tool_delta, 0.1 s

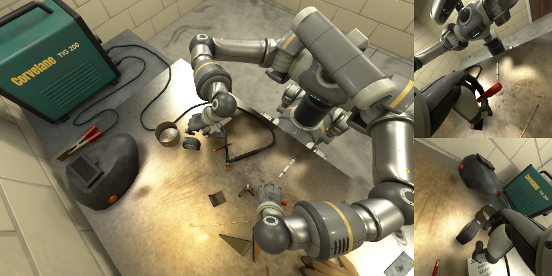R -89 637 311, 0 100 0, -100 0 8, 15, tips 14 20 91, 14 59 92, 6 37 62, -8 34 54, -18 33 49. L 148 634 71, 8 100 1, -25 3 -97, 0, tips 15 -30 90, 16 -47 91, 5 -38 53, -8 -35 47, -18 -35 43. Camera 745, -8 90 42, 100 9 0

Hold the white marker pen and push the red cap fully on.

R511449500501499513501t500500500i500500500m500500501r500500501l500500500 L501515500501503482501t501492497i501508496m500500500r500500500l500500500
